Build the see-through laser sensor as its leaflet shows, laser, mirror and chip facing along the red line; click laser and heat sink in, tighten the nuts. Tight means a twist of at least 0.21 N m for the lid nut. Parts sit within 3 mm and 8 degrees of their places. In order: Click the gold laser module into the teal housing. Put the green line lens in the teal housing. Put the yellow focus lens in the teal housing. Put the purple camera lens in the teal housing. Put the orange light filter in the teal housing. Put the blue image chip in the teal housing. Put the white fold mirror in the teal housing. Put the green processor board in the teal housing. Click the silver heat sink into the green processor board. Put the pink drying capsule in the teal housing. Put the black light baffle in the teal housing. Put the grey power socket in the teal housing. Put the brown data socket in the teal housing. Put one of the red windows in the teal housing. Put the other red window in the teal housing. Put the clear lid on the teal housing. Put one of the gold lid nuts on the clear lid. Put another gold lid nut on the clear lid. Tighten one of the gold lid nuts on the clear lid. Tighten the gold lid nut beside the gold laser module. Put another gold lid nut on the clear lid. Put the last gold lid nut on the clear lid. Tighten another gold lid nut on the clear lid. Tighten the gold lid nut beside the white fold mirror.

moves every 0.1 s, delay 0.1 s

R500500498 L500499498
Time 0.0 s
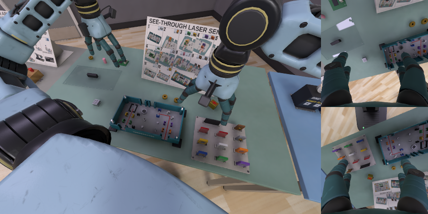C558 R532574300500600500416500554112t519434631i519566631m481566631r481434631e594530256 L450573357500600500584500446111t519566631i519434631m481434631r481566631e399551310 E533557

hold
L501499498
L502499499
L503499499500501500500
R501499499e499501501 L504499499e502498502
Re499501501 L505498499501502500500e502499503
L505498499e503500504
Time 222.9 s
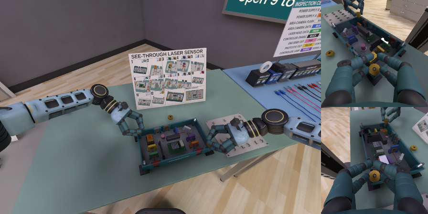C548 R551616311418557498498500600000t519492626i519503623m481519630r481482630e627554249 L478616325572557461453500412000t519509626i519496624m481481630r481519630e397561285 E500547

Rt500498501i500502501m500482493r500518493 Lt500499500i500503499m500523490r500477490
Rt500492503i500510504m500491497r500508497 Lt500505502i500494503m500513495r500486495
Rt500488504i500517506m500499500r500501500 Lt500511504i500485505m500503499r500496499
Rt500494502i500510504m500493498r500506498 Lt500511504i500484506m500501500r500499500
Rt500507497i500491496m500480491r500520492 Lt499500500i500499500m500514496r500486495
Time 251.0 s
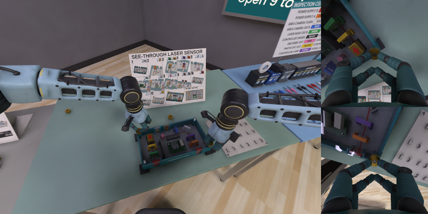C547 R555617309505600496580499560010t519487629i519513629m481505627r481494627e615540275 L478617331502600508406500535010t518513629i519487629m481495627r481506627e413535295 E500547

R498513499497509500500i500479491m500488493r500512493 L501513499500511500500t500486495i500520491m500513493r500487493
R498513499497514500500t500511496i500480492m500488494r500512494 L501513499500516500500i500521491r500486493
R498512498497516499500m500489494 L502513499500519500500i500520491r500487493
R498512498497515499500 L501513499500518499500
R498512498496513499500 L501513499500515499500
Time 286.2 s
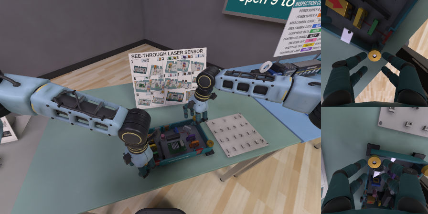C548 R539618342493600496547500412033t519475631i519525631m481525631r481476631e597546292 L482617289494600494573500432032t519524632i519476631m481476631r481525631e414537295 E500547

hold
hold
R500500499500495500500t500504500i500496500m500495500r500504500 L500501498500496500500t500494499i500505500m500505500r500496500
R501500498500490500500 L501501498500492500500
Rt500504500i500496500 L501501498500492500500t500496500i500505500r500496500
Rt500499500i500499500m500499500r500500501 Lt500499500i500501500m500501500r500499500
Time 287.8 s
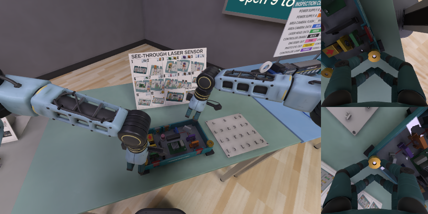C548 R539618347493600505445500416021t519481630i519519630m481505626r481494626e596544292 L481618294492600502474500403021t519518630i519481631m481495626r481507626e414537295 E500547

R509499504500577500500e497494501 L508500508501578500500
R510500502500578500500e496495502 L509500506501578500500
R511499500500578500500e496495502 L511500504501577500500
R511499497500578500500e496496502 L511500501500577500500
R510499495500577500500e495494502 L512500499500577500500
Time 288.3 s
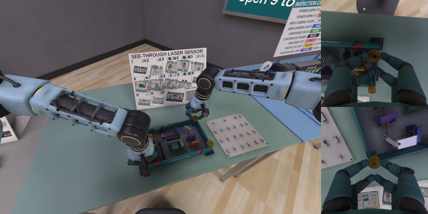C548 R543618349500600508400500500021t519481630i519518630m481505626r481494626e595542292 L484618297498600508405500468021t519518630i519481631m481495626r481507626e414537295 E500547

R509499493500577500500 L511500496500577500500
R507499490500577499500 L510500494501577500500e500501500
R505499489500578499500 L509500491501577500500e500500500
R503499488500578500500 L507500490500578500500e499500500
R501499487500578500500 L505500488500578500500e499503501
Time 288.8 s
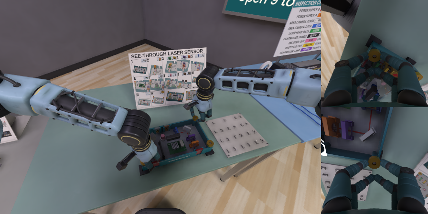C548 R547618346508600503464500593021t519481630i519518630m481505626r481494626e594540292 L489618296506600506436500577021t519518631i519481631m481495626r481507626e414537295 E500547

R498499487500577500500 L502500488500578499500e498504500
R495499488500577500500 L500500487500577499500e498504500
R493500489500577500500 L497500488500577500500e499504500
R491499491500578500500 L495500488500577500500e500505501
R489499493500578500500 L492500490500577500500e499503500
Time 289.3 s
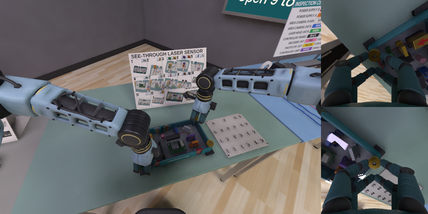C548 R546618341506600495567500575021t519481630i519519630m481505626r481494626e594538292 L490618291508600497540500592021t519518631i519481631m481495626r481507626e413538295 E500547

R489499495500574500500t500511496i500483494m500494497r500506497 L491500491500573500500t499488496i500517494m500505498r500494498e498502500
R491499497500553500500t500504499i500494498m500498499r500502499 L493499494500553500500t500496499i500506498m500502499r500498499
R495498498500526500500t500499500i500501500m500501500r500499500 L496499497500526500500t500501500i500499500m500499500r500501500
R501498500500491500500t500497500i500503500m500503500r500497500 L501499500500488500500t500503500i500497500m500497500r500503500
R505498500500463501500t500495500i500504500m500504500r500496500 L505499503500457500500t500505500i500495500m500495500r500505500
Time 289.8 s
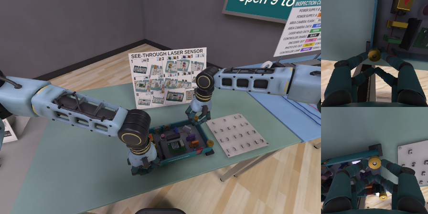C548 R543618339501600492600500507024t518480630i519521631m481507626r481493627e593537292 L487618288503600492592500539024t519520631i519479631m481493626r481508627e413539295 E500547

R508499502500445500500e500503501 L507499505500437500500t500505500i500495500m500489503r500511502e500497500
R508499503500438500500t500499500i500501500m500504501r500496501e499502501 L507499507500429500500i500498500m500487504r500512503e501495500
R507500505500436500500m500509503r500491503e499502501 L505499509500427500500t500501500m500488504r500511503e501496500
R506500506500435500500t500500501m500511503r500489503e500503501 L503499509500427500500e500495499
R505499507500435500500i500501500m500510503r500490503e500504501 L500500510500426499500m500495501r500504501
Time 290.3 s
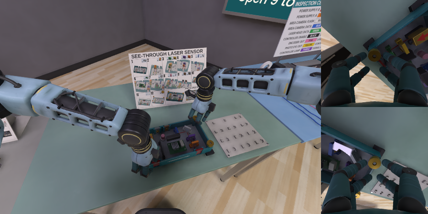C548 R546618341506600494567500574031t518477630i519524631m481514628r481485628e594538292 L490618292508600497529500596033t519525631i519475631m481480630r481521630e414538295 E500547

R504499508500435500500m500507502r500493502e500504501 L498500509500426500500m500497501r500503501
R502499508500436500500t500499500e500504501 L496499509500426500500
R500499508500436500500m500503501e500504501 L495499508500427500500
R498500508501436500500r500498501e500504501 L493500507501427500500
R496500507500436500500e499502501 L491500505501426500500
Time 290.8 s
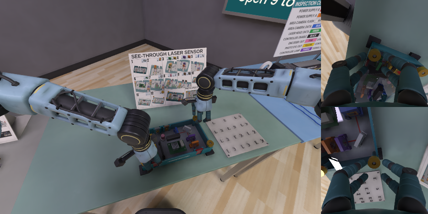C548 R547618345508600500491500600033t518476631i519524631m481523631r481477631e594540292 L489618295507600505440500580033t519525631i519475631m481476631r481524631e414536295 E500547

R495500507501436500500 L490500503500426500500
R493499506500436500500 L489499501500426500500
R492499505500435500500 L489500499500426500500
R491499504500435500500e500505501 L489500497500426500500
R491499501501435500500e501503500 L490500494500426500500
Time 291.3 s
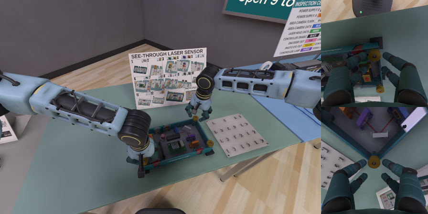C548 R545618348504600507411500545033t518475631i519525631m481524631r481475631e595541292 L485618297498600508403500477033t519525631i519475631m481476631r481524631e414536295 E500547

R490499500501436500500e501503500 L491499493500427500500e501500500
R490499498501436500500e501505500 L493499491500427500500e501499500
R491499497500439500500e501505500 L495499490500430500500
R494500497500456500500 L497500492500449500500
R497500497500476500500 L498500495
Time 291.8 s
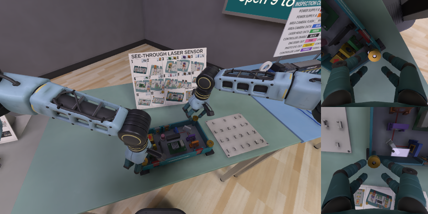C548 R541618348497600508409500458033t518475631i519525631m481524631r481475631e596543292 L481618294492600503469500405033t519525631i519475631m481476631r481524631e414536295 E500547

R499500498500491500500
hold
hold
hold
R499500499500496500500t500505500i500496500m500495500r500506500 L499501498501495500500t500495500i500505500m500505500r500496500
R499500498500493500500 L499501498501491500500
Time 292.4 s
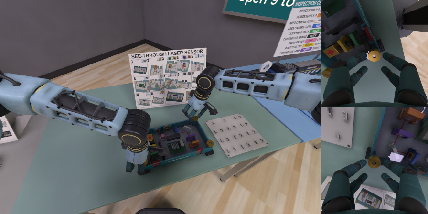C548 R540618348496600507416500446033t518475631i519525631m481524631r481475631e596543292 L481618293492600501484500401033t519525631i519475631m481476631r481524631e414536295 E500547

R499500498500493500500t500505500i500496500 L499501498500491500500t500495500i500505500m500505500r500495500
Rt500501500i500499500r500503499 Lt500498499i500503499m500503499
Rt500506498i500492498m500492498r500509497 Lt500494498i500511497m500511497r500490497
R499499499500503500500t500511496i500484494m500485494r500516493 L500500499500503500500t500488496i500519493m500518493r500483493
R502499500500522500500t500514494i500479491m500480491r500520491 L501500502500522500500t500486495i500522491m500519492r500481492
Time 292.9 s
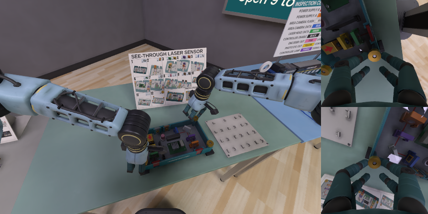C548 R540618348495600507419500441025t518480631i519521631m481519631r481481631e596544292 L481618293492600501492500400024t519520631i519480631m481481631r481519631e414537295 E500547

R505499501500543500500i500480492m500486493e497495501 L502500505500544500500t500485494i500523490m500515493r500485493
R508499501501560500500t500515495i500479492m500490496r500510496 L503500507501561500500t499485495m500509496r500491497
R509499500500567500500r500509497 L505500507501568500500e501498500
R510499498500570500500 L507500506501570500500e501498500
R510499497500570500500 L508500505500571500500e501499500
